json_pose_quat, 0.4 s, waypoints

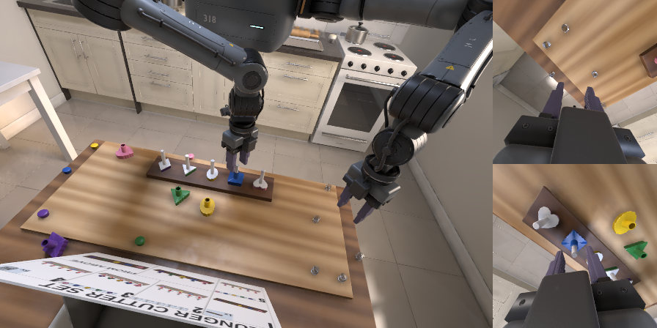R 309 77 110, 1 0 -100, 80 -59 0, 42. L 444 383 158, 0 0 -100, -77 -64 0, 42. Base. Camera 828 133 604, -73 -4 -69, -16 98 11
{"right": {"position": [0.309, 0.077, 0.110], "rotation": [0.001, 0.893, 0.451, 0.003], "gripper": 0.042}, "left": {"position": [0.444, 0.383, 0.158], "rotation": [0.002, -0.906, 0.423, -0.001], "gripper": 0.042}, "base": [0.000, 0.000, 0.000]}

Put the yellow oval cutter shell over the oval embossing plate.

{"right": {"position": [0.353, 0.054, 0.142], "rotation": [0.001, 0.881, 0.472, -0.002]}}
